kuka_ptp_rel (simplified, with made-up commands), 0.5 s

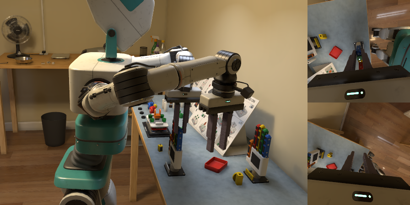R joints 138 57 -123 100 -65 95 100, 430 -331 1117, 0 0 -100, -90 -44 0, 36. L joints 102 2 -84 96 -77 95 15, 346 -64 1052, 0 0 -100, -99 -17 0, 21. Torso joints 388. Base. Camera 210 -1227 1553, 2 95 -32, 100 -1 5

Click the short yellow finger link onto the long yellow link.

R: PTP_REL {A1 0.02, A2 0.02, A3 0.00, A4 0.05, A5 -0.01, A6 -0.01, A7 0.03}
L: PTP_REL {A1 0.08, A2 -0.05, A3 0.08, A4 -0.17, A5 0.06, A6 0.10, A7 -0.09}
L: GRIP(35.6)
